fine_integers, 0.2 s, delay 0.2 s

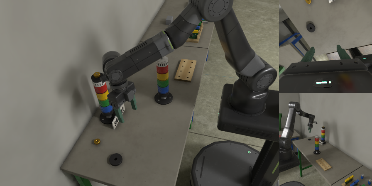R 520 309 215, -16 13 -98, -26 -96 -8, 76. Base. Camera 200 856 911, 31 -66 -69, -94 -34 -10
51988,30867,21547,-29959,3897,2746,7612,0,0,0

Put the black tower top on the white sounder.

54688,36028,15318,-30835,1716,1257,7612,9,14,-1
